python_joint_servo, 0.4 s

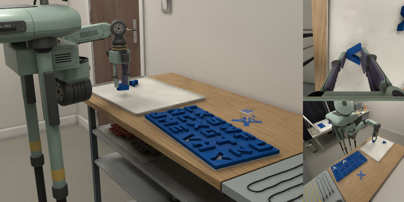R joints -100 105 70 121 66 99 -129, 532 222 67, 0 0 -100, 97 23 0, 39. Torso joints 541. Base. Camera -225 -1324 517, 49 82 -30, 86 -52 -2
arm.servo_j([-1.746, 1.834, 1.218, 2.113, 1.160, 1.723, -2.253])
arm.gripper.move(0.039)
torso.move(0.541)
base.move(0.000, 0.000, 0.000)

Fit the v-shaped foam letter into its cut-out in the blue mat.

arm.servo_j([-1.704, 1.827, 1.172, 2.145, 1.127, 1.755, -2.013])
arm.gripper.move(0.038)
